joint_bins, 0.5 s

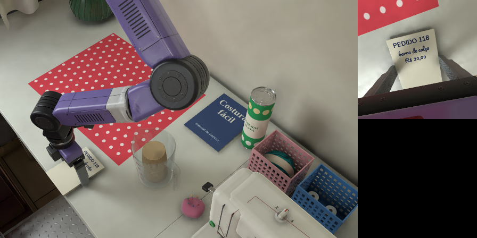R joints 85 58 143 120 -33 -71 -52, 106 -79 18, 0 0 -100, 0 -100 0, 100. Torso joints 609. Camera -41 -705 954, 42 47 -78, 75 -66 0

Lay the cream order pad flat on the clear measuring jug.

127 138 121 147 120 118 123 217 128
